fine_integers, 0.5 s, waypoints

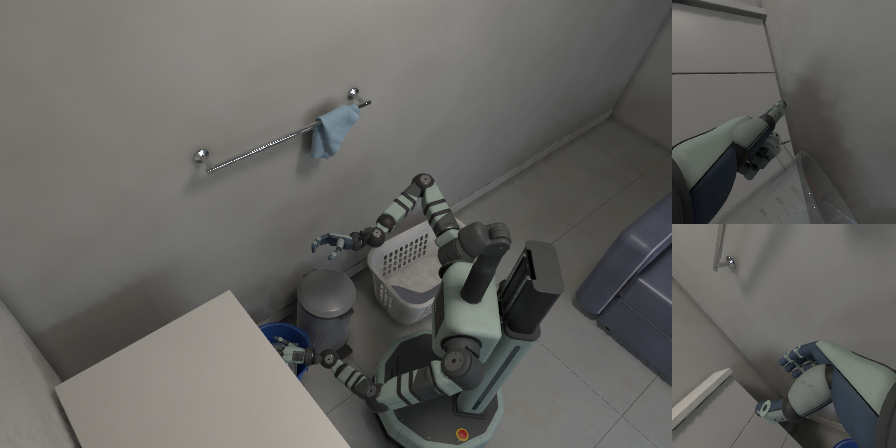R 531 -127 836, 51 86 -1, 86 -51 0, 55, tips 13 6 104, 18 73 105, 4 74 105, -10 74 102. L 660 61 480, 81 -31 -49, -58 -48 -65, 0, tips 55 -80 67, 19 -35 53, 4 -38 49, -10 -36 43. Camera 472 939 2191, 2 -66 -75, -99 -11 8
53130,-12717,83585,-16012,-9119,-15786,5508,1267,577,10434,1812,7334,10532,390,7357,10498,-1015,7365,10190,66027,6123,47954,-20720,14456,-14263,0,5506,-7966,6687,1858,-3490,5263,404,-3838,4891,-1006,-3637,4342

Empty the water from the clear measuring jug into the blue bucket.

53108,-12739,83590,-16020,-9130,-15784,5513,1274,589,10436,1815,7314,10533,400,7422,10555,-1019,7375,10188,66858,3385,48658,-19977,15584,-11263,0,5417,-7995,6721,1907,-3531,5018,404,-3945,4604,-1007,-3759,4185
